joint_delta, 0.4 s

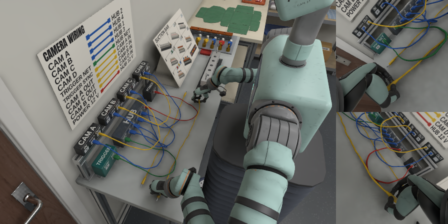R joints -17 37 -17 133 39 -75 38, 291 -234 8, 0 0 -100, 96 28 0, 0, tips 14 31 89, 16 47 90, 6 36 59. L joints 2 74 -47 134 23 -68 96, 296 294 8, 0 0 -100, -100 -2 0, 0, tips 15 -31 88, 16 -47 90, 5 -37 59. Torso joints 330. Base. Camera 140 629 829, 24 -65 -72, -94 -35 0

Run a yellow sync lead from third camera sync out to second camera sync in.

R515514522555554420544500t503516490i503483489m500500496 L509540528553559466512501t502484490i504517489m500500497 B500500500
